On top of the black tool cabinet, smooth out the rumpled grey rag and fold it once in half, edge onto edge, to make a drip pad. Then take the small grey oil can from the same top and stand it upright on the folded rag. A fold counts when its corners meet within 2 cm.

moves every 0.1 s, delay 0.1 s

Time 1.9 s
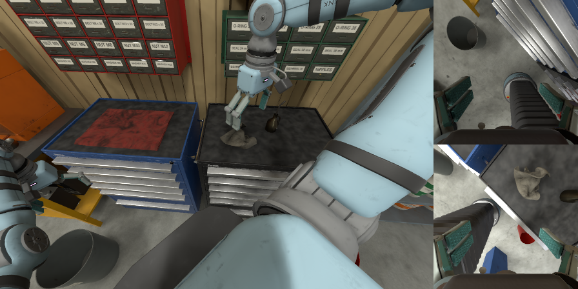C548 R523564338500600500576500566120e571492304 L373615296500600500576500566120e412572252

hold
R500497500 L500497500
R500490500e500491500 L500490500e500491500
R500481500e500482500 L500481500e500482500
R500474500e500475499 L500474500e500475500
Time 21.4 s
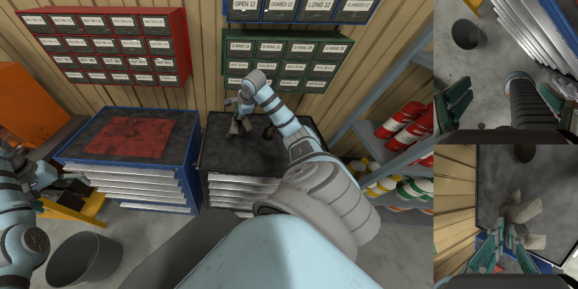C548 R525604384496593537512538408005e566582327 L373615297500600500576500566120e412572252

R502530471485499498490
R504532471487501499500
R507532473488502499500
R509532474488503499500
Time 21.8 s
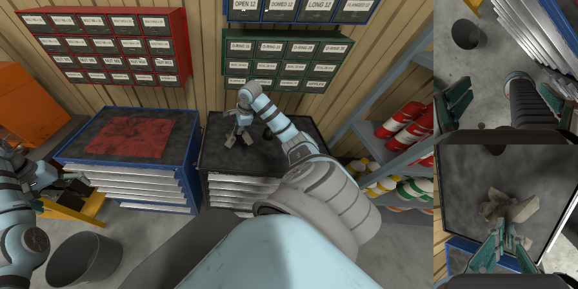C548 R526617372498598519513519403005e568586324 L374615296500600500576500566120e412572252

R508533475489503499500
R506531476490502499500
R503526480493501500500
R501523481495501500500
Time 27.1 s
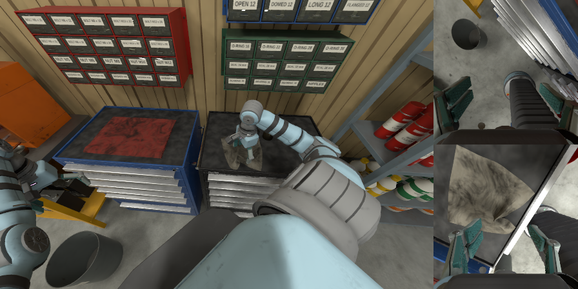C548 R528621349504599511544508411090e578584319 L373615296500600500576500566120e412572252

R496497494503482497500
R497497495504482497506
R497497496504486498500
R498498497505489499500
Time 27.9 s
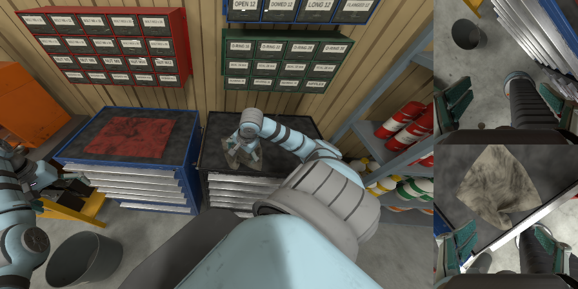C548 R526619345502597524576514436108e579585317 L373615297500600500576500566120e412572252

R496496494500482497500
R496496494502482497506
R496496494503482498500
R497497495503483498500
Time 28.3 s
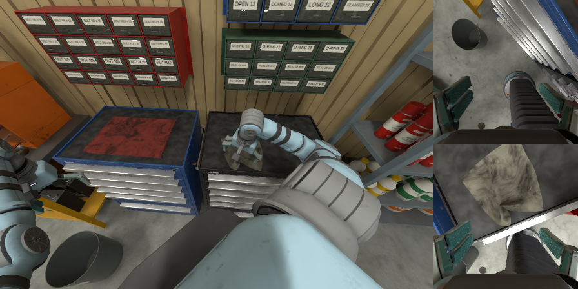C548 R524618343500596526590512459120e579585317 L374615296500600500576500566120e412572252

R498498497502490499500
hold
hold
hold
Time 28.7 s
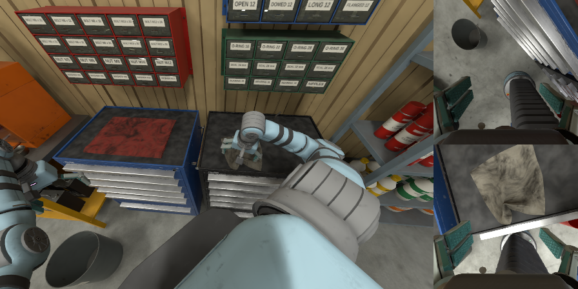C548 R524617342498596528594511467120e580584317 L373615297500600500576500566120e412572252

hold
R504506518498497499493
R507513536497493498486
R508516546496492498500
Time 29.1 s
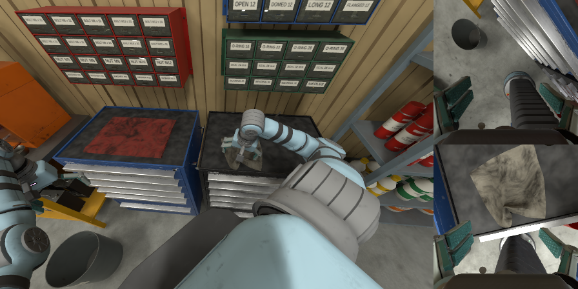C548 R525619347499597526595510470115e580583317 L374615297500600500576500566120e412572253

R507516547497492498491
R507515547498492498500
R508515547499492498493
R508515546499492498500
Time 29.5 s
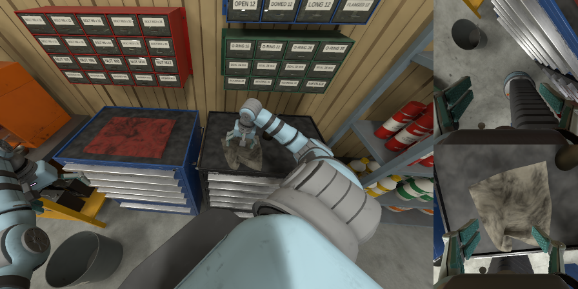C548 R528627369498598518598505482093e572588320 L373615296500600500576500566120e412572252

R508516544499492498495
R506518538499493498500
R504519530500495498500
R502520518501497498500
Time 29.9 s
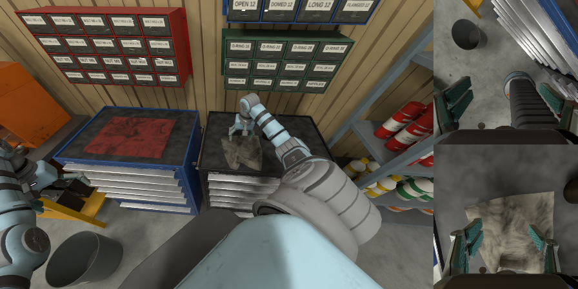C548 R530633383498599514600503491088e562590324 L373615296500600500576500566120e412572252

R501520508
R501521502
R501520500
R500513499
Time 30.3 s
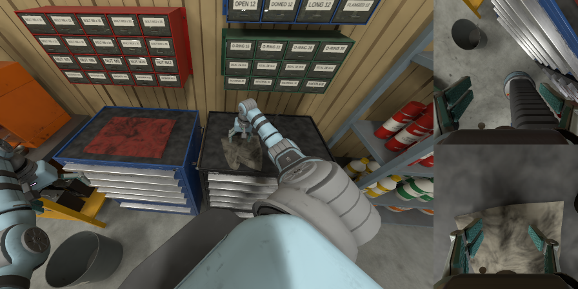C548 R531642386499599514600502493088e557592324 L373615297500600500576500566120e412572252

hold
hold
hold
R497504515500503501500
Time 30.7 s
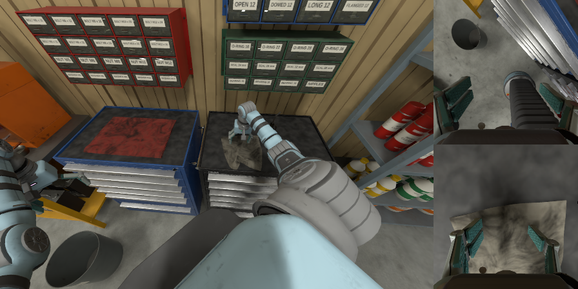C548 R531643387500599515600501493089e556593324 L373615297500600500576500566120e412572253

R495504529500507501500
R493504535500509500500
R492503533501508500500
R494503522
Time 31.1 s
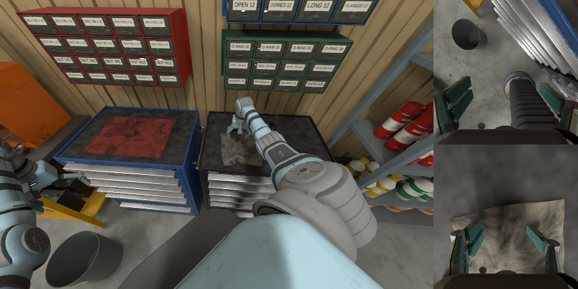C548 R529643398501599514598501482088e542586332 L373615297500600500575500566120e412572253

R497503511502502500500
hold
hold
hold
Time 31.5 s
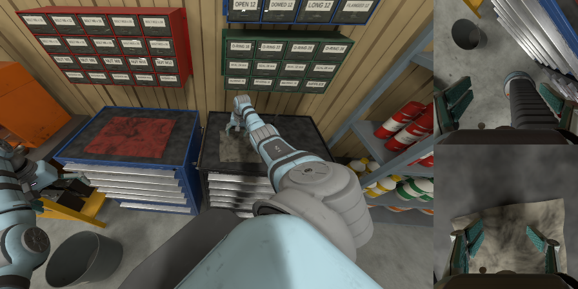C548 R528643401501599515598501481087e540584334 L374615297500600500576500566120e412572253

R501489501500500500505
R500474500500500500508
R500464494
R499463484501500501506
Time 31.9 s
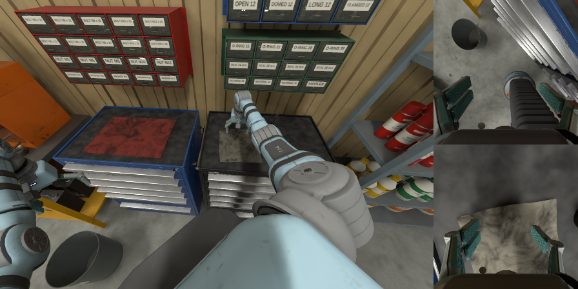C548 R528634399501599516598502481097e543584332 L374615296500600500576500566120e412571252

R499467469502500501500
R498473458503500501506
R498477453502500501500
R498478452502500501506
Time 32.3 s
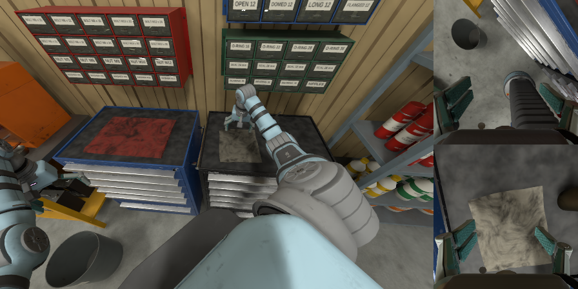C548 R527622385500598522598504481109e559589326 L373615297500600500576500566120e412571252

R498479452501500502500
R498479452501499502506
R498478452500499502500
R498479454500500501500
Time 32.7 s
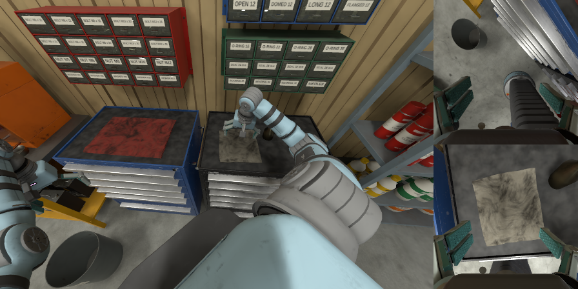C548 R526613365498596528598507482120e576581322 L373615296500600500576500566120e412571252

R499487470499500501500
hold
hold
hold
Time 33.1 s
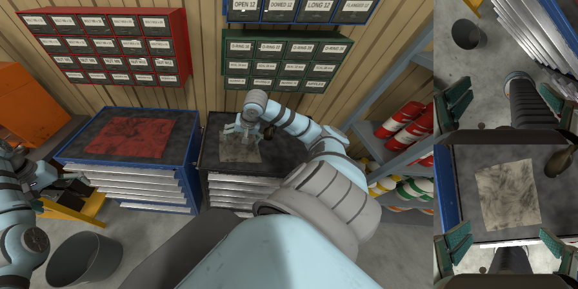C548 R526610358498596528598508482120e580575322 L373615297500600500576500566120e412572253

R500500500
hold
hold
hold
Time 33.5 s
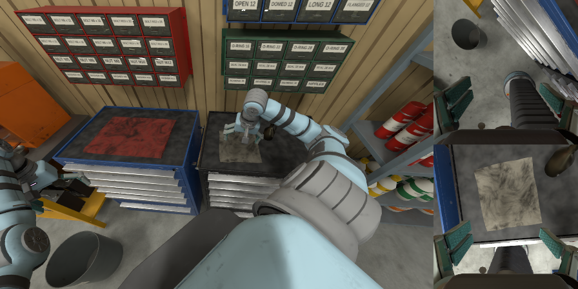C548 R526610358498596527598508482120e580575322 L373615296500600500576500566120e412572252

hold
R492511516502497499486
R483523532504495499472
R478529538502494498500
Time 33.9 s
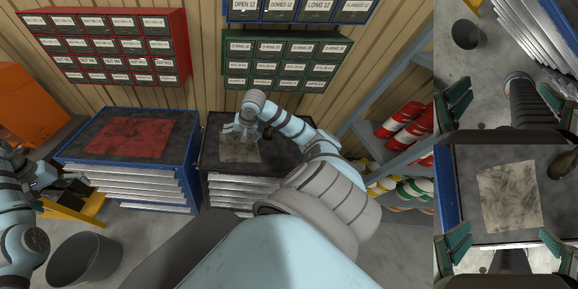C548 R524613362497596528598508484118e577579322 L373615297500600500576500566120e411572253

R478529538499493498466
R479528537494493497500
R479528536490494496486
R479529534487494495500
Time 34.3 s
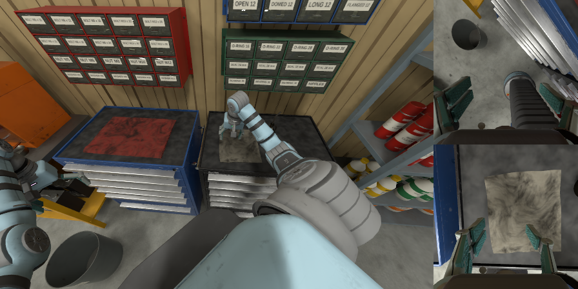C548 R514626380498598518600503494071e548594325 L373615297500600500576500566120e412572252

R481529530486494495500
R487526519489495496500
R493522508494497497500
R498521503
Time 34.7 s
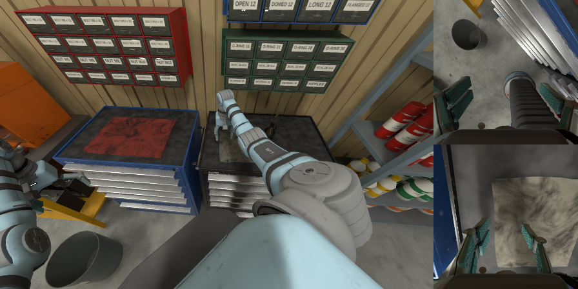C548 R509637387503600500600497500064e530586331 L374615296500600500576500566120e412572252

R501521501
R501514500
R500505500501500500500
hold
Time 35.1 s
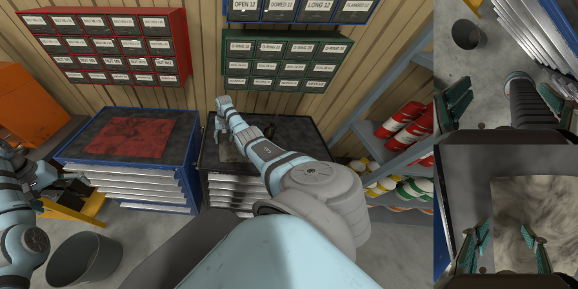C548 R509643389504600500600496501064e527585332 L373615297500600500576500566120e412572253

hold
R503503501500500500486
R507502501500500500472
R509502500500500499500
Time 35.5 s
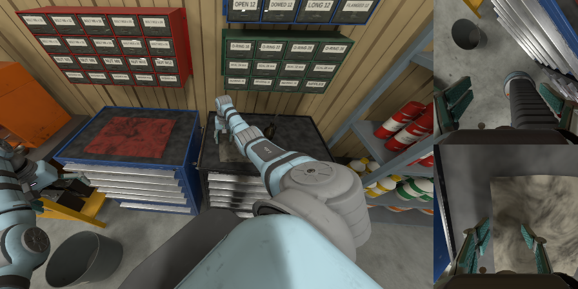C548 R510642389504600500600496501052e528585332 L374615297500600500576500566120e412572253

R509502500500500498490
R508503500500500498490
R509503500499501498490
R510504500499501499490
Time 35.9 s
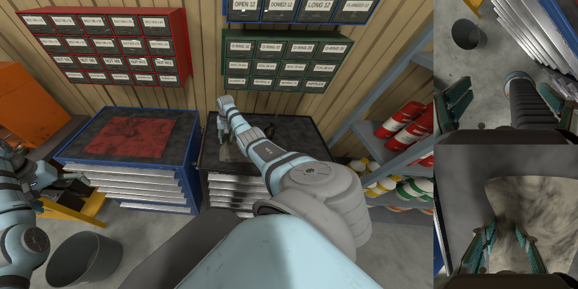C548 R513642389507600500600493501033e529586332 L374615297500600500576500566120e412572253

R510504500500500499490
R508504500500500499490
R505504500500500500490
R502503500500500500490
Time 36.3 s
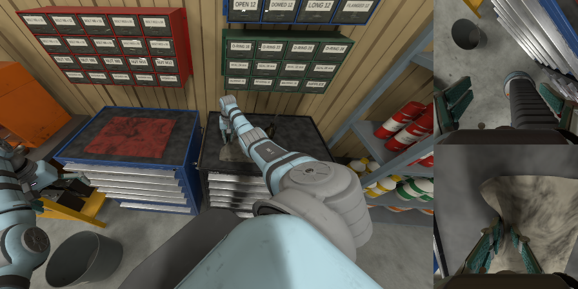C548 R515642389507600500600493500020e531586332 L374615297500600500576500566120e412572253

R501503500500500500490
R499503500499500500493
R500503500499500500495
hold
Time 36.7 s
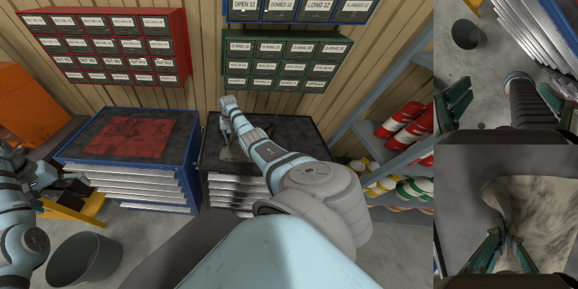C548 R516642389508600500600492500006e531586332 L373615297500600500576500566120e412572253

R500503500
hold
R499494500
R499481500
